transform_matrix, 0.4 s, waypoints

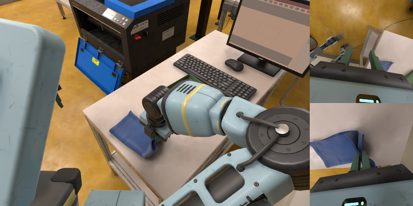R 436 -314 74, 3 4 -100, -63 -77 -6, 6. L 499 51 162, 0 1 -100, 74 -67 0, 49. Camera 90 -320 663, 66 1 -75, 1 -100 -1
right matrix: 0.774 -0.633 0.034 0.436 -0.634 -0.772 0.044 -0.314 -0.001 -0.056 -0.998 0.074; gripper: 0.006
left matrix: 0.671 0.742 0.002 0.499 0.742 -0.671 0.006 0.051 0.005 -0.003 -1.000 0.162; gripper: 0.049

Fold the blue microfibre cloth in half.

right matrix: 0.745 -0.667 0.018 0.476 -0.668 -0.744 0.025 -0.264 -0.003 -0.031 -1.000 0.090; gripper: 0.005
left matrix: 0.670 0.742 0.002 0.499 0.742 -0.670 0.004 0.051 0.004 -0.001 -1.000 0.161
